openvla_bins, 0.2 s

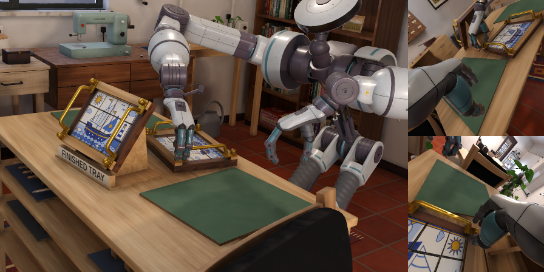R -76 52 1765, -13 96 25, 27 28 -92, 34, tips 21 31 153, 30 85 154, 6 86 155. L 250 60 1648, -8 94 32, 100 6 6, 66, tips 21 -15 153, 30 -101 155, 5 -101 154. Base. Camera 693, 8 -94 -32

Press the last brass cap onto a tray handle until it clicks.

129 122 126 128 128 128 112 128 122 128 129 134 128 128 134 128 128 128 128 128 128 128 141 128 128 128 128 128 128 128 128 128 128 128 128
